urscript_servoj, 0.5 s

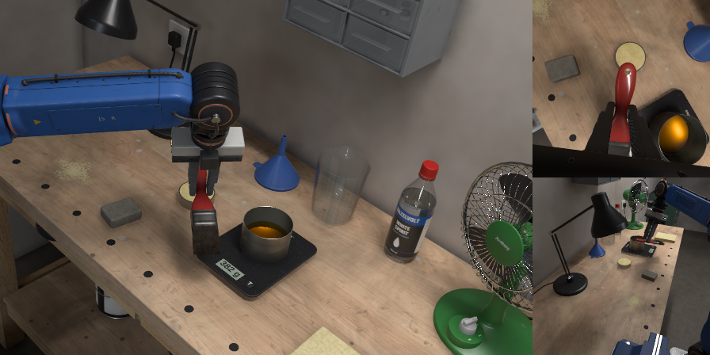R joints 42 1 80 18 98 -92, 723 -369 145, 20 22 -95, 79 -61 3, 23. Camera -15 -1062 932, 65 48 -59, 66 -74 14
servoj([0.7358, 0.0228, 1.3993, 0.3119, 1.7094, -1.6138])
rq_move(209)

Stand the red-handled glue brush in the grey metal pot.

servoj([0.7965, 0.1587, 1.1785, 0.5974, 1.6648, -1.3384])
rq_move(255)
